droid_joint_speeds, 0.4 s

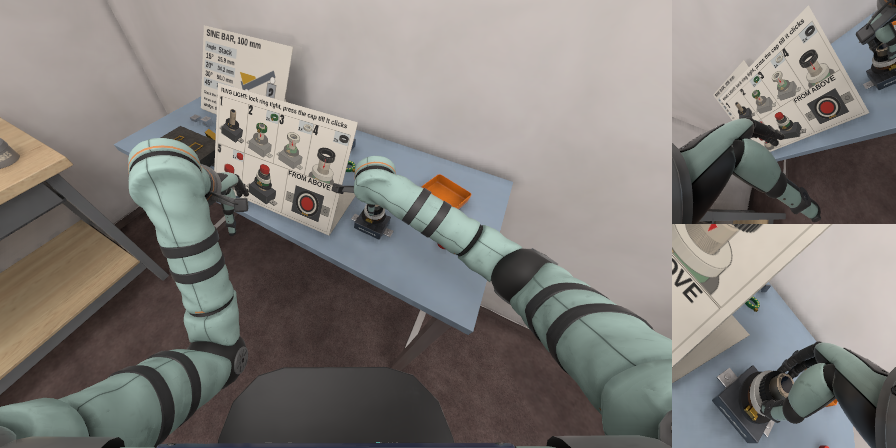R joints 50 22 -46 86 50 -114 113, 550 -103 946, 1 0 -100, 91 -42 1, 37, tips 13 14 104, 18 64 105, 3 63 106. L joints 28 -7 6 129 56 -156 62, 432 193 1064, 0 0 -100, -100 0 0, 81, tips 13 10 103, 18 -89 104, 3 -90 105. Torso joints 341. Base. Head 0 50. Camera 90 0 1464, 61 0 -79, 0 -100 0

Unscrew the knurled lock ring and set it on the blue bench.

[0.02, 0.55, -0.17, 0.18, 0.32, 1.49, -2.08, 0.73, -0.001, 0.014, -0.004, 0.000, -0.008, -0.003, -0.001, -0.003, -0.001, 0.00, 0.00, 0.00, 0.00, 0.00, 0.00, 0.00, 0.00, 0.000, 0.000, 0.000, 0.000, 0.000, 0.000, 0.000, 0.000, 0.000, 0.000, 0.000, 0.000, 0.000, 0.00, 0.00]
